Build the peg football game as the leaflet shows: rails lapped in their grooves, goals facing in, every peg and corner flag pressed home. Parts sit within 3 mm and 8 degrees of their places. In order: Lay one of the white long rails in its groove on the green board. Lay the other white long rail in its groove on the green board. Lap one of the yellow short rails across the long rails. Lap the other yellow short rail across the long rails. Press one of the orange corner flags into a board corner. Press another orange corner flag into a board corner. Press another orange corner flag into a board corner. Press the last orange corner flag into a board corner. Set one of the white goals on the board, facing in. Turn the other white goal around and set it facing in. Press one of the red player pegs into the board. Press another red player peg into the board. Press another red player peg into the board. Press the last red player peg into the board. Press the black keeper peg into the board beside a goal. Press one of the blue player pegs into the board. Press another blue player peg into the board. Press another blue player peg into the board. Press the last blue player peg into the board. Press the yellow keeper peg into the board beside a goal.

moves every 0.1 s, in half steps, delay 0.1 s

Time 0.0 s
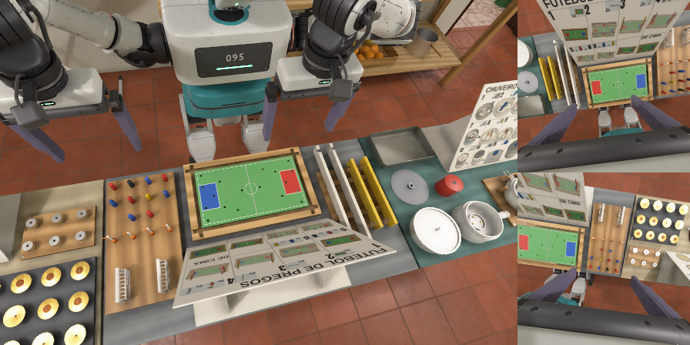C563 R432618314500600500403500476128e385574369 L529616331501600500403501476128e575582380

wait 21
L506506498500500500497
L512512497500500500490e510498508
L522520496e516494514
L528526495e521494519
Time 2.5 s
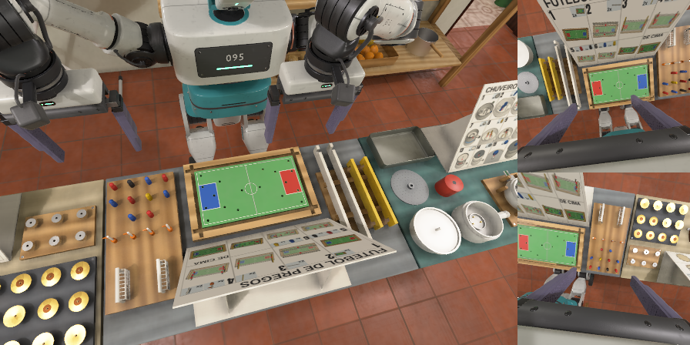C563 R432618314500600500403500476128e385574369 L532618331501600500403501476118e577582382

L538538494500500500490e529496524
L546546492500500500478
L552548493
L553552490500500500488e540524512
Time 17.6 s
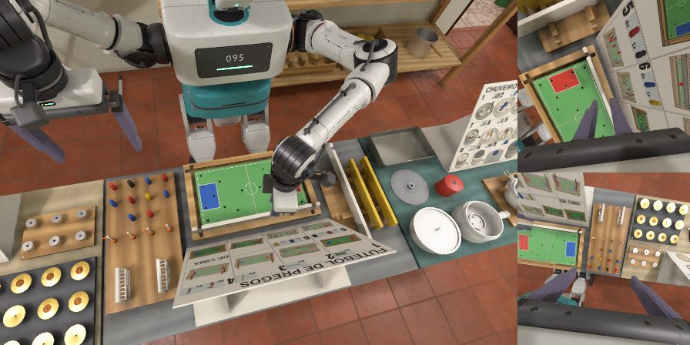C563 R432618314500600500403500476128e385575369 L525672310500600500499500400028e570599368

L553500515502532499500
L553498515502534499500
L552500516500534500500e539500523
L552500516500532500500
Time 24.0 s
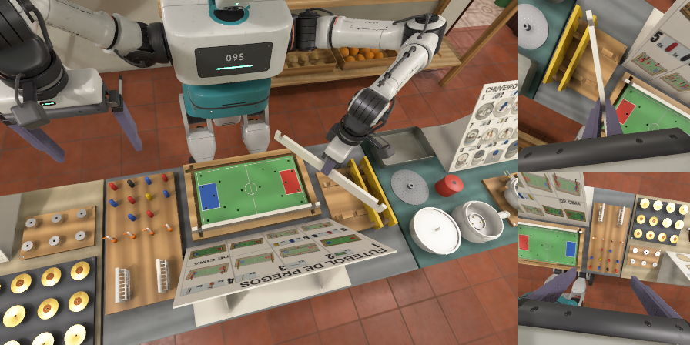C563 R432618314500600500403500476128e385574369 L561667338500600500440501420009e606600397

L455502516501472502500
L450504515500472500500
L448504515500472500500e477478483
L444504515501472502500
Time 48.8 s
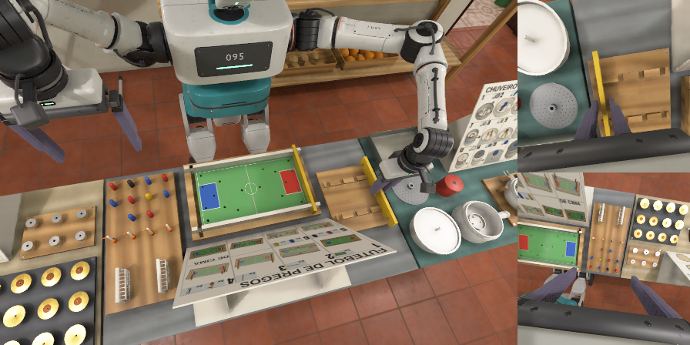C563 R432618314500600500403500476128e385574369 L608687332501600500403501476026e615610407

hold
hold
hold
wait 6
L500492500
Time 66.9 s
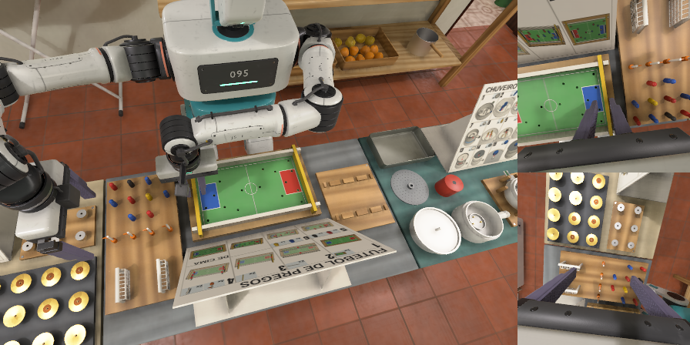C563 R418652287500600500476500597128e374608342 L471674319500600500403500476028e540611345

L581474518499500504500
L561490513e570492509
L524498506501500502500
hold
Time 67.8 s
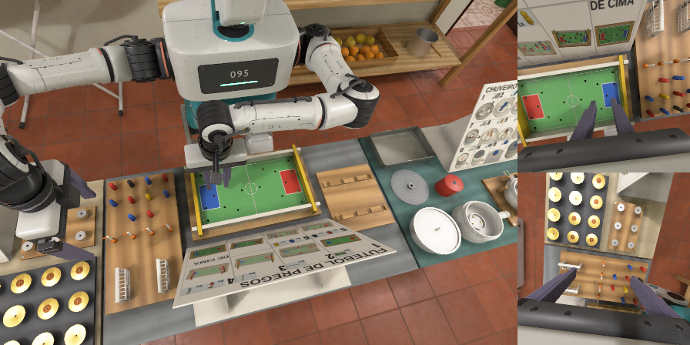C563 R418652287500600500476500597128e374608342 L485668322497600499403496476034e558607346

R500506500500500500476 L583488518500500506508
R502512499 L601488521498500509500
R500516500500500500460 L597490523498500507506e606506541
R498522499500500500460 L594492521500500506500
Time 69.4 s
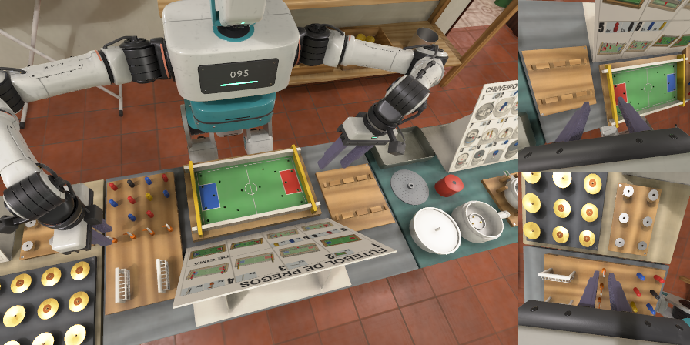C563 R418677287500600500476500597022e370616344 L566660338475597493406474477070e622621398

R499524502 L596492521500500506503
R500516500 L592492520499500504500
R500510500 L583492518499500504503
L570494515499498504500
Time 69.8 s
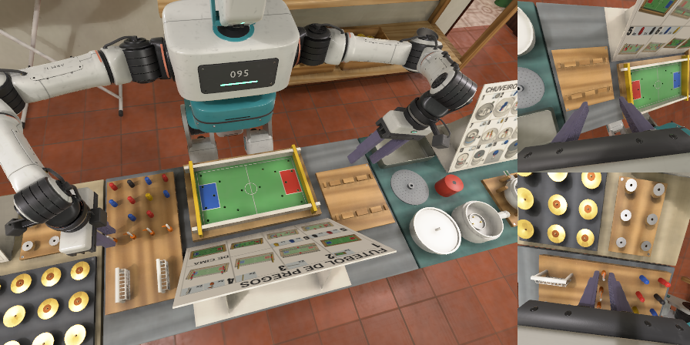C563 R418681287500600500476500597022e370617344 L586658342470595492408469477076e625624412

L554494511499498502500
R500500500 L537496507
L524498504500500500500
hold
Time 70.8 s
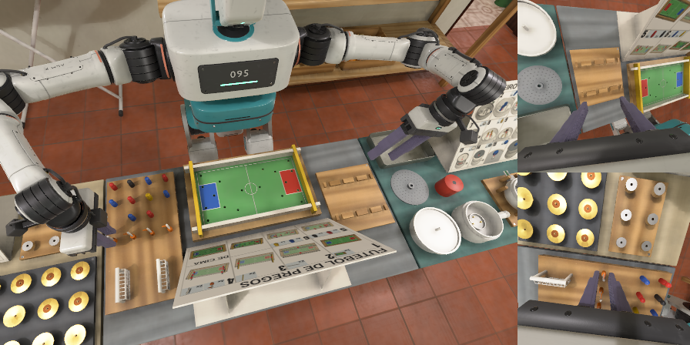C563 R418682287500600500476500597022e370617344 L598657344468594492409467477076e626625418

hold
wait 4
R500498500
R500494500
R500490500
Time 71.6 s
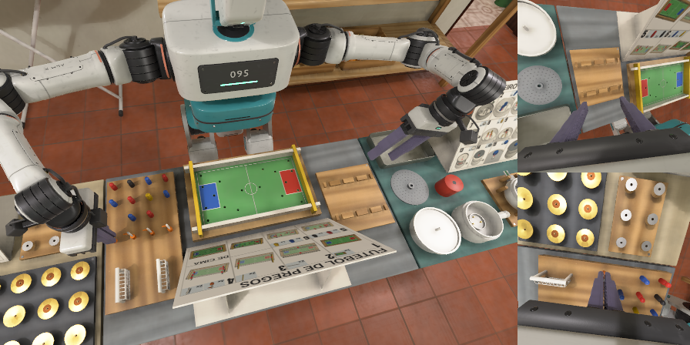C563 R418681287500600500476500597003e370617344 L598657344468594492409467477076e626625418

R500488500
R500488500
R499488498
R499488498
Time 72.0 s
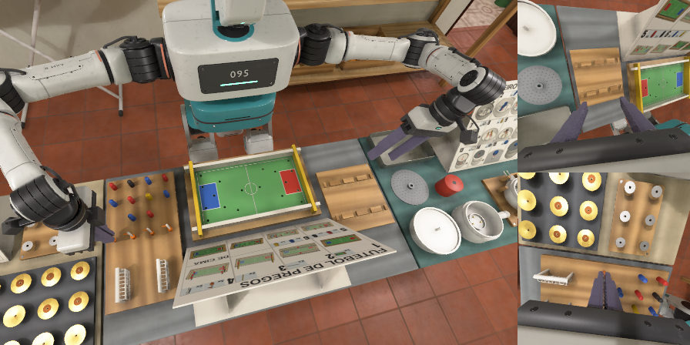C563 R418679287500600500476500597003e370617344 L598657344468594492409467477076e626625418

R500488500
R501490502
R500494500
hold
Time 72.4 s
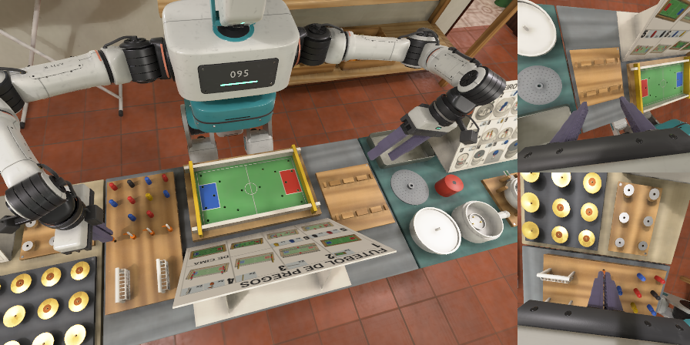C563 R418676287500600500476500597003e370616344 L598657344468594492409467477076e626625418

hold
hold
R500492500
R500482500
R500468500
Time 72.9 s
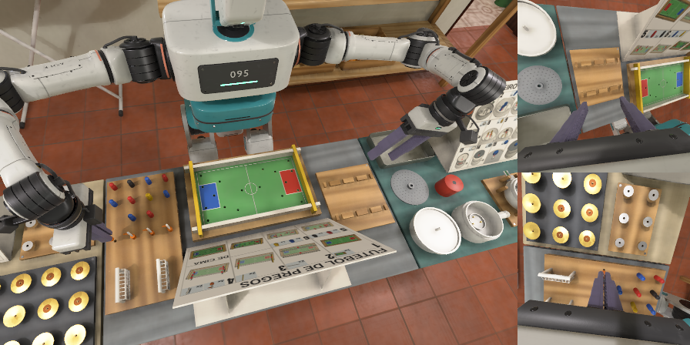C563 R418675287500600500476500597003e370616344 L598657344468594492409467477076e626625418

R502458501
R516450504
R534450510
R556468517
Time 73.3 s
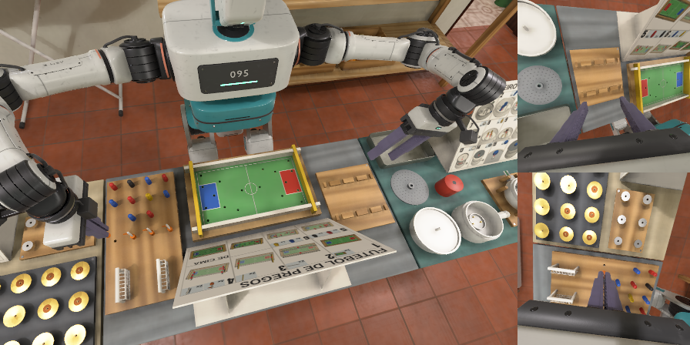C563 R420666287501600500476500597003e371613343 L598657344468594492409467477076e626625418

R573488520e531474475
R581500525 Le499494504
R583502524
R583502524
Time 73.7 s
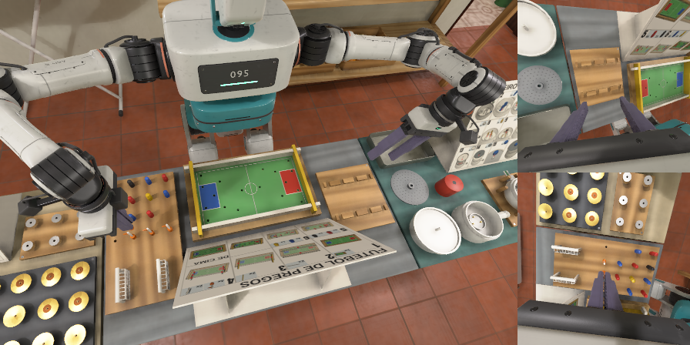C563 R439663292500600500476500597003e379607337 L598657344468594491409467477076e626624418

R582502522
R580502523
R580500523
R580498523e555478473
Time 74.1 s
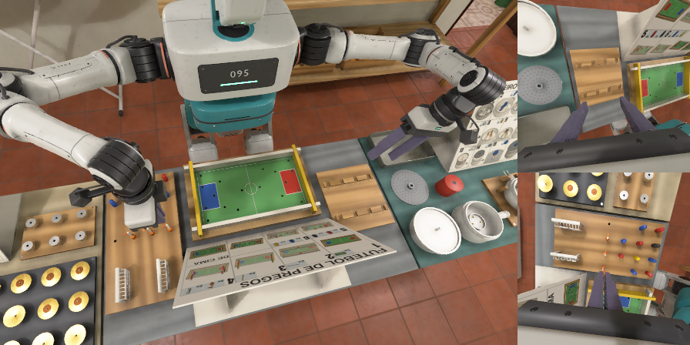C563 R454663296500600500476500597003e387604331 L598657344468594492409467477076e626624418

R580500523
R578502521500498500500
R576508522
R556530517
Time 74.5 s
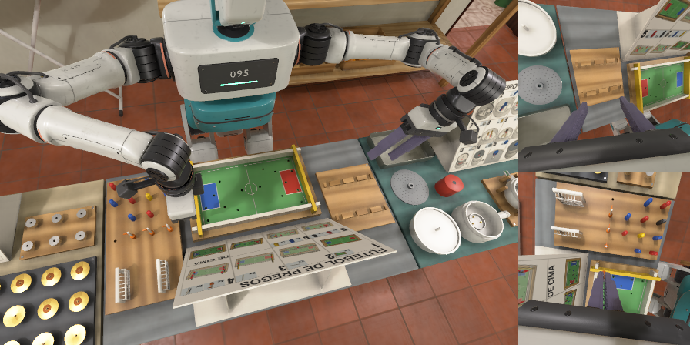C563 R474664302499600500476500597003e403600324 L598657344468594492409467477076e626624418

R533552508
R513556503e506516492
R502548501
R500532500
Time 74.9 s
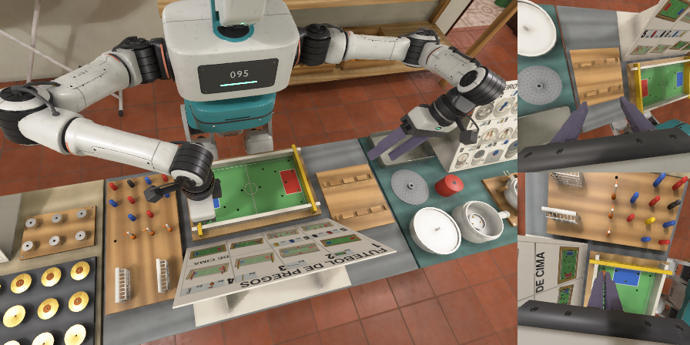C563 R478674303500600500475500597003e406602322 L598657344468594492409467477076e626624418

R498520501
R498510501
hold
hold
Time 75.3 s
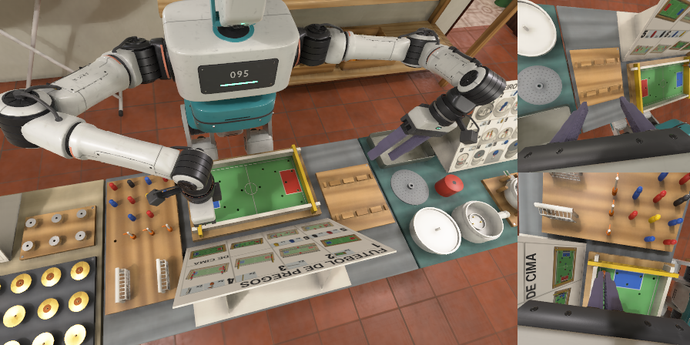C563 R478678303500600500476500597003e406604321 L598657344468594491409467477076e626624418

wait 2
R502502499
R502504499
hold
R500504500
R500506500
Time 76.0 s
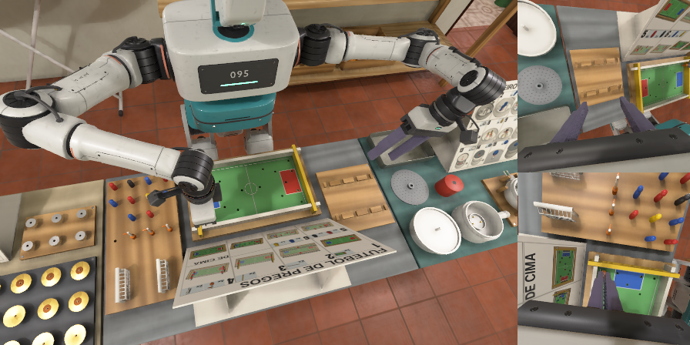C563 R478678303500600500475500597003e406605321 L598657344468594492409467477076e626624418

R500506500
R500506500
R500506500
R500506500
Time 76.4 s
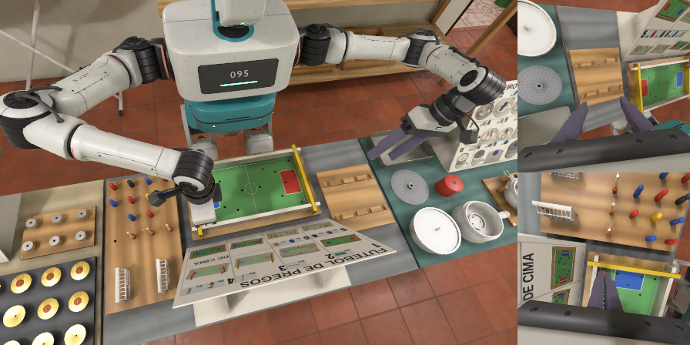C563 R478679303500600500475500597003e406605321 L598657344468594491409467477076e626624418

R502508499
R500510500
R500500500
hold
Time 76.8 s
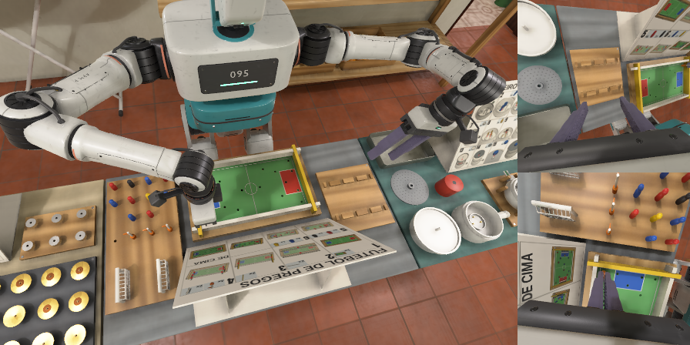C563 R478679303500600500475500597003e406605321 L598657344468594491409467477076e626624418

hold
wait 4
R500504500
R500510500
R500516500
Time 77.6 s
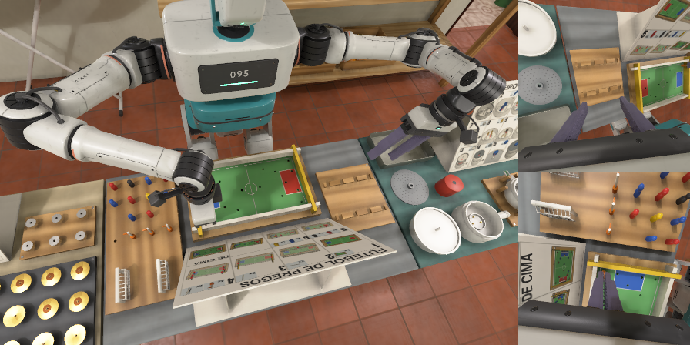C563 R478680303500600500475500597003e406605321 L598657344468594491409467477076e626624418

R500516500
hold
R500510500
R500512500
R500514500
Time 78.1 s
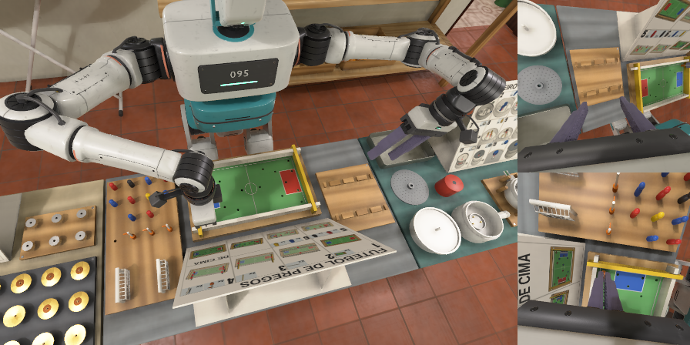C563 R478681303500600500475500597003e406606321 L598657344468594491409467477076e626624418

hold
hold
R500516500
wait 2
R500504500500500500514
R500504500502500499511
R500506500
hold
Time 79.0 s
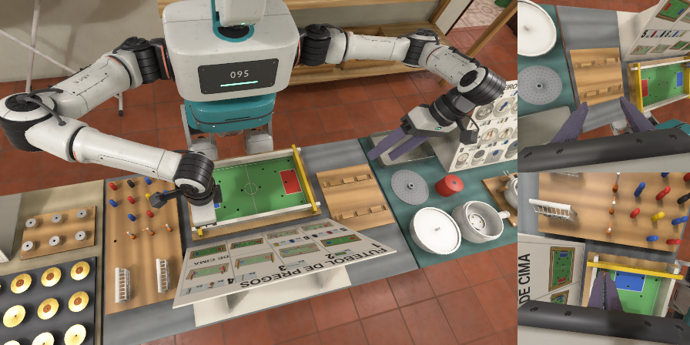C563 R478681303500600500475500597012e406606320 L598657344468594491409467477076e626624418

hold
hold
hold
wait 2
R500490500
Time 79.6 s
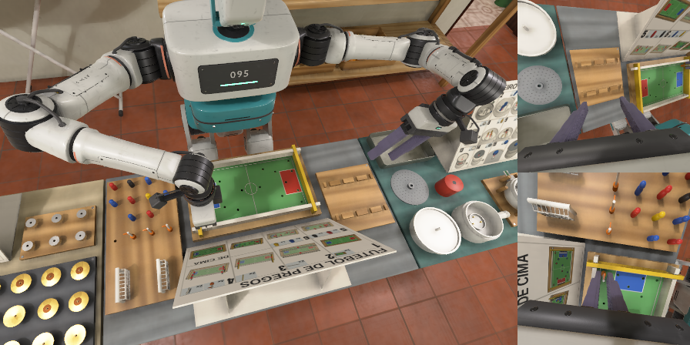C563 R478681303500600500475500597014e406606320 L598657344468594491409467477076e626624418

R500478500
R500462500
R493452498
R465460491
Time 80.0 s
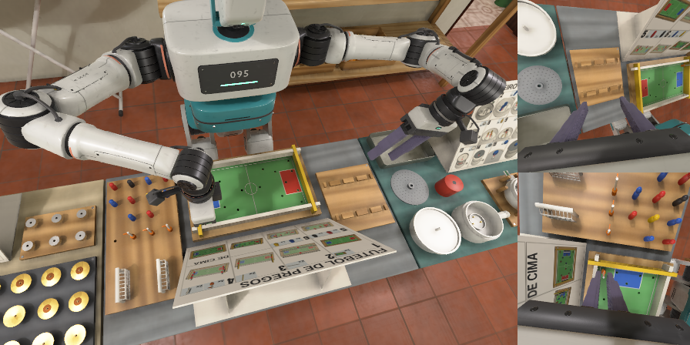C563 R478675303500600500475500597014e406604321 L598657344468594492409467477076e626624418

R435474480500500500505
R415488474
R406498473500500500503e430512533
R404502473
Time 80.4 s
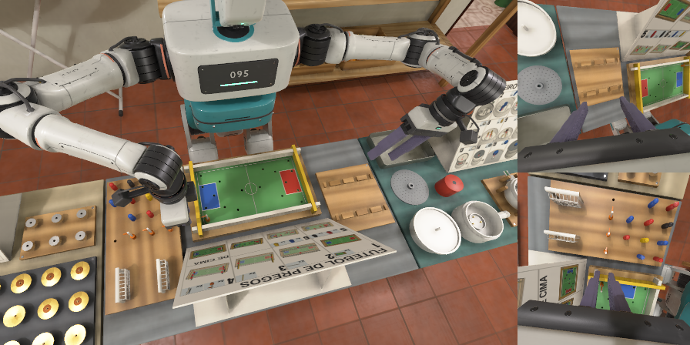C563 R463670299501600500475500597019e395605326 L598657344468594491409467477076e626624418

R404500473
R404500473
R404502473499502502500
R415512476
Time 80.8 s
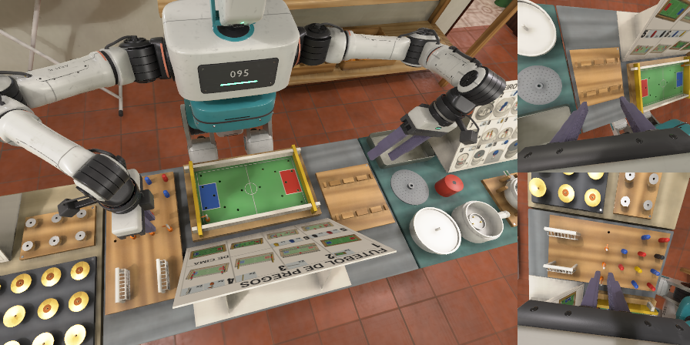C563 R439671292501600500476500597017e378610336 L598657344468594492409467477076e626624419

R431524481
R460538488
R486546495501500502505
R500538500e500504500
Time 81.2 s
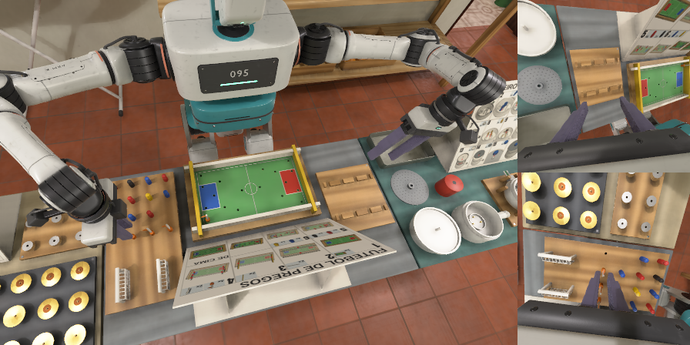C563 R430677290500600500476500597017e374614340 L598657344468594491409467477076e626624419

R502526499
hold
R500504500499500498505
R500500500499500498497
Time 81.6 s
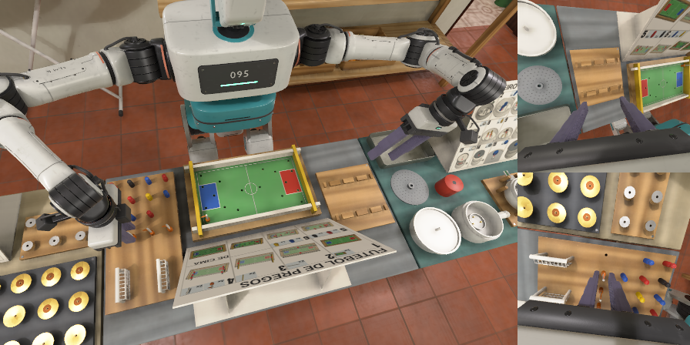C563 R430681290500600500476500597022e374615340 L598657344468594491409467477076e626625418

R500500500500500500500
hold
hold
hold
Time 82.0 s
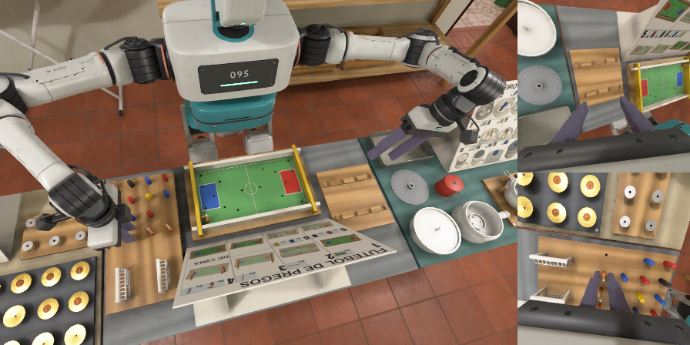C563 R430682290500600500476500597019e374615340 L598657344468594492409467477076e626624418

hold
hold
R500500500500500500481
hold
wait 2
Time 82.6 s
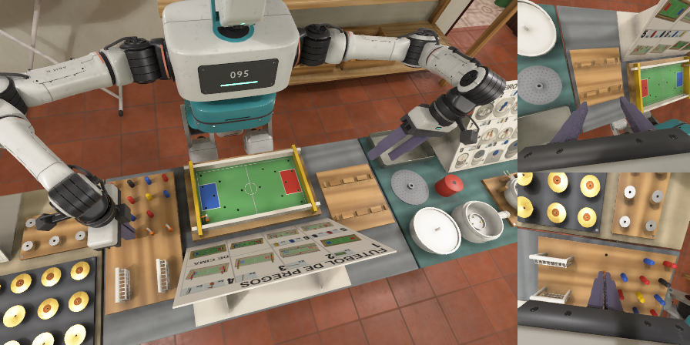C563 R430682290500600500476500597003e374615340 L598657344468594492409467477076e626624418

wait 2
R500490500
R502476499
R502460499
R502446499
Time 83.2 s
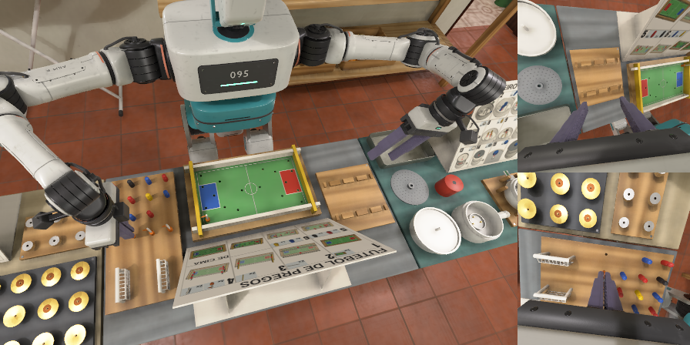C563 R430678290500600500476500597003e374615340 L598657344468594492409467477076e626624418

R509434502
R522428507
R553452515e530466482
R585480524
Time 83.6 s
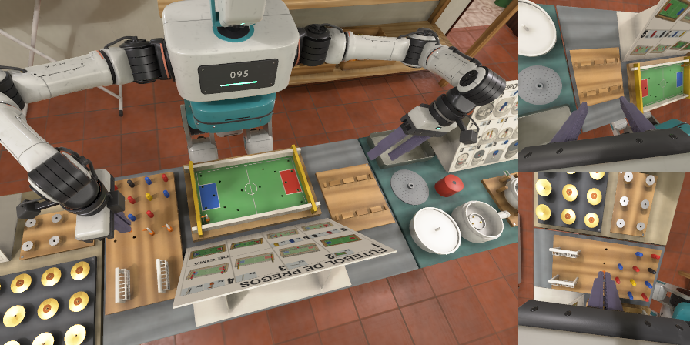C563 R434664291501600500476501597003e376610339 L598657344468594492409467477076e626624418

R598498526
R600502528
R600502526
R600500526e566474468
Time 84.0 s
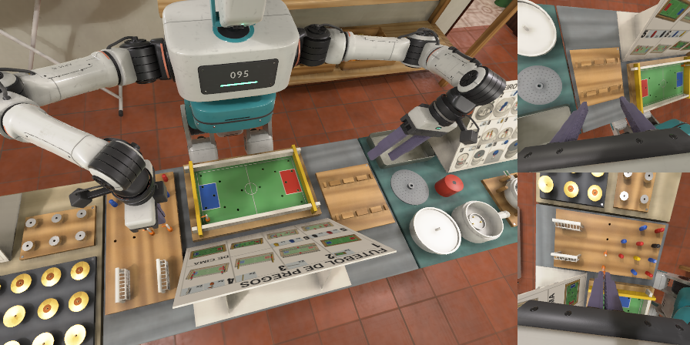C563 R455663296499600500476500597003e387604331 L598657344468594492409467477076e626625418

R598500526
R596498529
R598500528
R600502528
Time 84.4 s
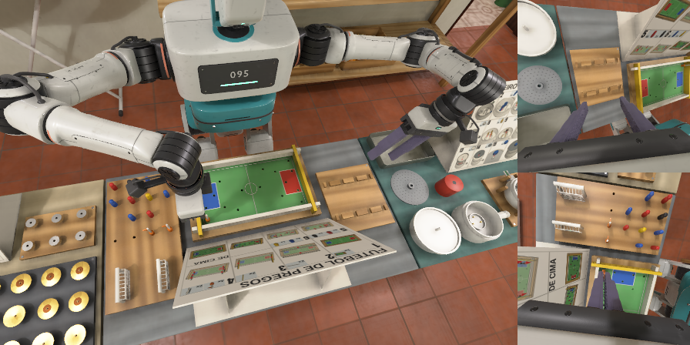C563 R476663302499600500476500597003e403599324 L598657344468594492409467477076e626624418

R602500527e587482486
R600500528
R598498528
R598500528
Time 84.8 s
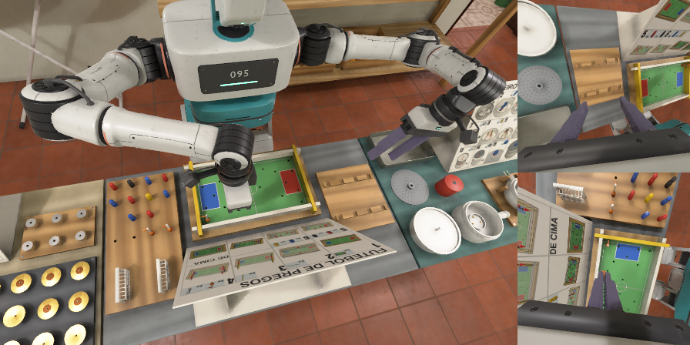C563 R499663308499600500476500597003e423596320 L598657344468594492409467477076e626624418

R598500528
R598500528
R598500526
R598500526
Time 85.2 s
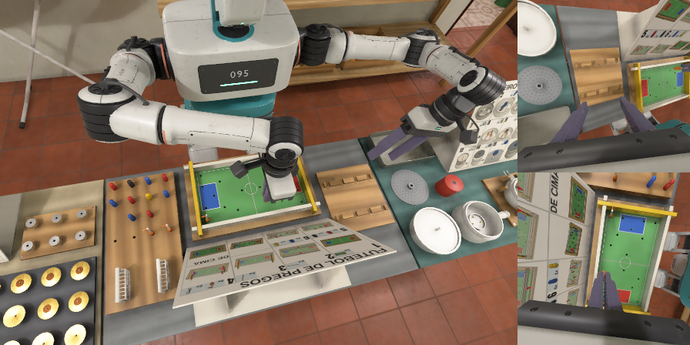C563 R520663314499600500476499597003e443596321 L598657344468594492409467477076e626624418

R597502524
R593506524
R577524519e574516532
R555546513
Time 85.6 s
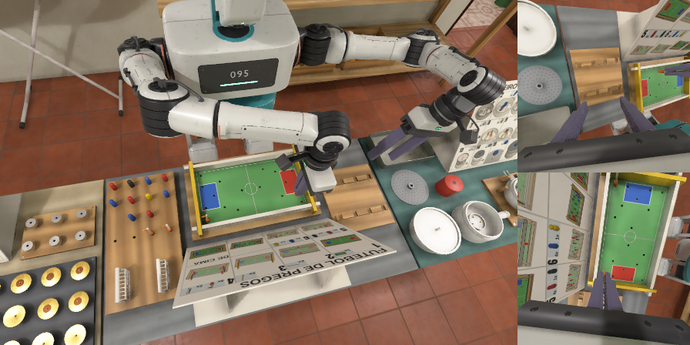C563 R541664319499600501476499597003e465599327 L598657344468594492409467477076e626624418

R528556505
R508552500
R500540500
R500526500
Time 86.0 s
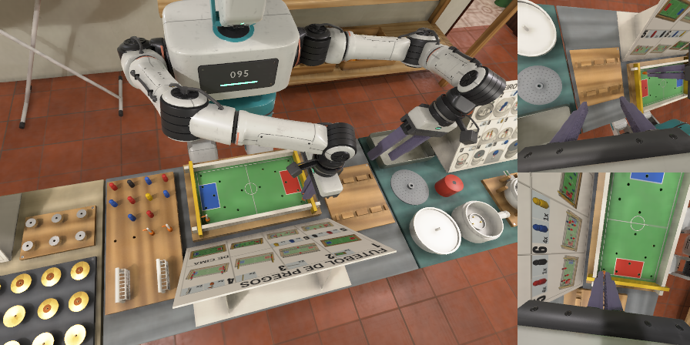C563 R546675320500600500476500597003e472604329 L598657344468594492409467477076e626624418

R500512500
hold
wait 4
R500502500
hold
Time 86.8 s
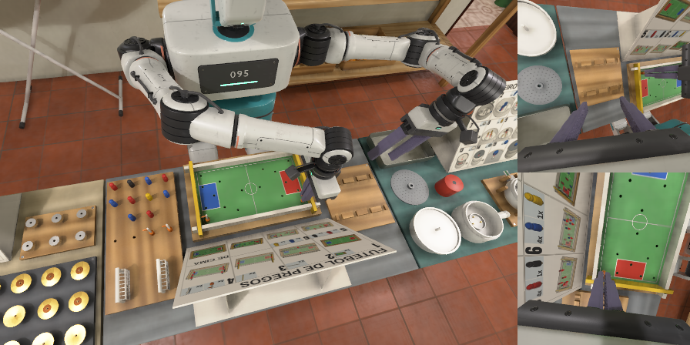C563 R546678320500600500476500597003e472606328 L598657344468594492409467477076e626624418

R498504501
hold
R499504498
hold
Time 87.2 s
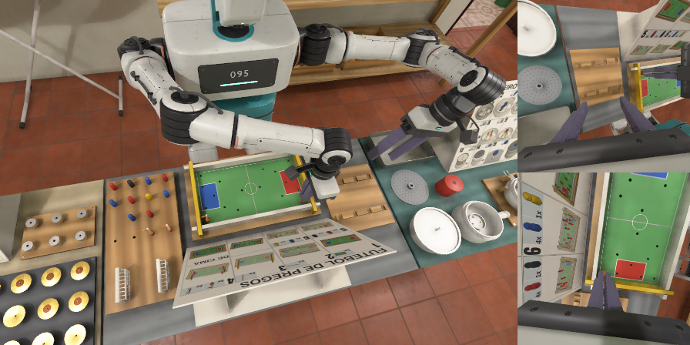C563 R546678320500600500476500597003e472606328 L598657344468594492409467477076e626624418

R500504500
R500504500
hold
hold
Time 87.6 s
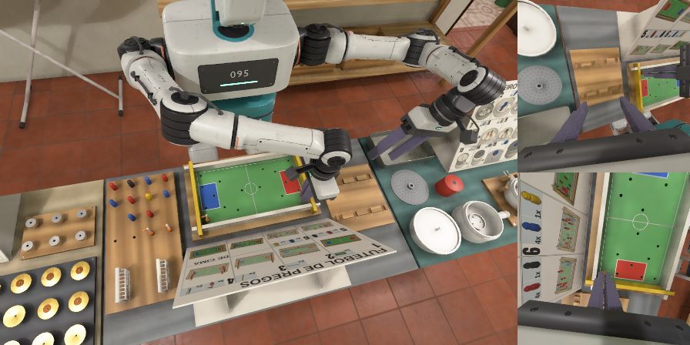C563 R546679320500600500476500597003e472606328 L598657344468594491409467477076e626624418

R500506500
R500508500
R500510500
R500512500
hold
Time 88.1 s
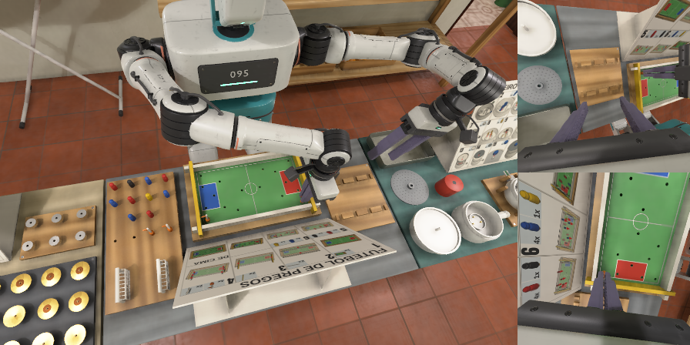C563 R546679320500600500476500597003e472606328 L598657344468594491409467477076e626624418

R500512500
hold
R500512500
R500512500
